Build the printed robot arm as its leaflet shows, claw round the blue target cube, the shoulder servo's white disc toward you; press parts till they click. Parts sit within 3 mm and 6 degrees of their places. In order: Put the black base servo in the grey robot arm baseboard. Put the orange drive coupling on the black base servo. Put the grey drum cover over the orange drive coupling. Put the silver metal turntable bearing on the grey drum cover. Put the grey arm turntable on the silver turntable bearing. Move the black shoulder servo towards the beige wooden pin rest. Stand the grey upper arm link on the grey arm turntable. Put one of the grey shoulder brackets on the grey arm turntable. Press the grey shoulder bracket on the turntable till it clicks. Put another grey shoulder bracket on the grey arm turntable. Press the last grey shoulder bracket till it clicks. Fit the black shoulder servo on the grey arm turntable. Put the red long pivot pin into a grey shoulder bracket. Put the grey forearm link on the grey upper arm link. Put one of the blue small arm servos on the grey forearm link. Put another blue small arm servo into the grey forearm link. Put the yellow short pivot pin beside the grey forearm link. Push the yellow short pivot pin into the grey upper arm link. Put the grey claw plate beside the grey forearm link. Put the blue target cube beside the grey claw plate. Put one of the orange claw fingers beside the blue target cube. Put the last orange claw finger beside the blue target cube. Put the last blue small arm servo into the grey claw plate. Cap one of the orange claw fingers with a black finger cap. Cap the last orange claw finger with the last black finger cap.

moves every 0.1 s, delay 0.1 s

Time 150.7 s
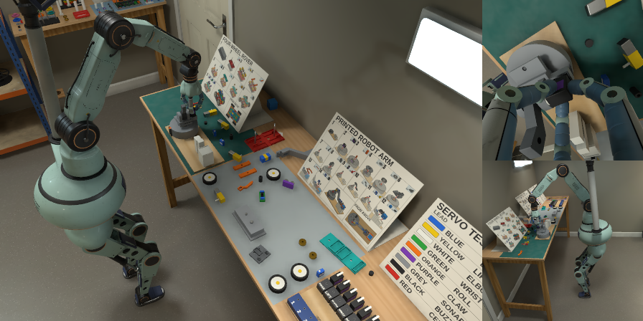C544 R449758602497600499586502449017t500483646i514508646m485508646e399643555

R500502500
hold
hold
R500501499
R500502499
R500503500t499510496i495497498
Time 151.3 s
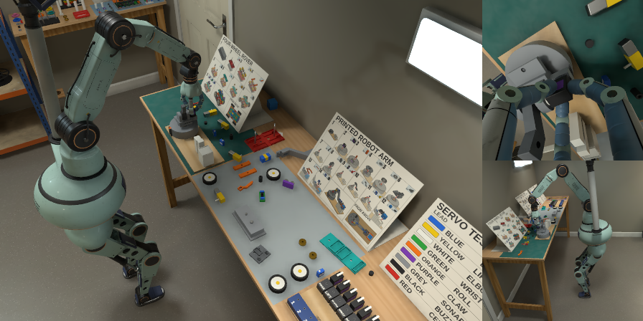C544 R449759601497600499586502449017t500483646i514508646m485508646e400644555

R500504500
R500504500
hold
hold
Rt499507497i496498498m508493495
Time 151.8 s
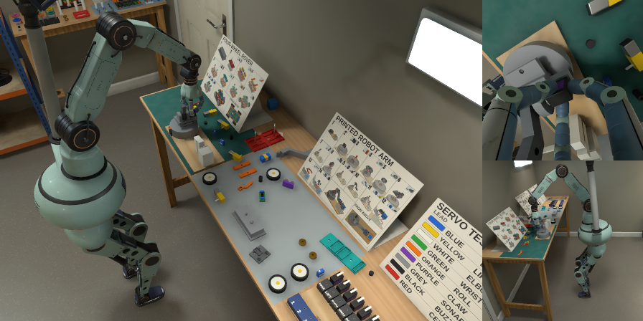C544 R449760601497600499586502449017t500483646i514508646m485508646e400644555

Rt500502499i499499500m503497499
Rt500499500i501501500m499501500
Rt500497500i503502500m497502500
Rt500497500i503502500
R500499500
R500494500
R501488500t500499500i501501500
